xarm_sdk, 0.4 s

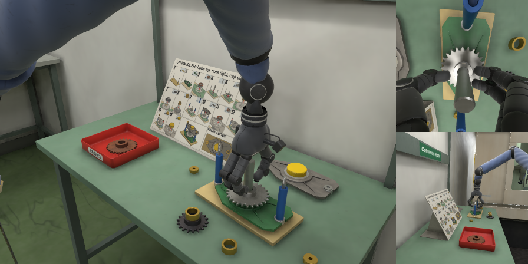R 230 -797 72, 0 0 -100, -73 68 0, 44, tips 0 -35 159, 15 33 160, -15 32 160. Base. Camera -477 -731 562, 90 8 -44, 9 -100 0
arm.set_servo_cartesian([229.9, -796.8, 71.8, 180.0, 0.1, -132.7])
arm.set_gripper_position(248)
arm.move_thumb(0.0, -34.7, 159.2)
arm.move_index(15.2, 32.8, 159.7)
arm.move_middle(-15.2, 31.6, 159.9)
base.move(0.0, 0.0, 0.0)

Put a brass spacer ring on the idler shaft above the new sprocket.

arm.set_servo_cartesian([228.9, -795.1, 161.0, 179.9, 0.1, -132.7])
arm.set_gripper_position(260)
arm.move_thumb(0.0, -35.3, 159.2)
arm.move_index(15.2, 33.4, 159.6)
arm.move_middle(-15.2, 34.4, 159.9)
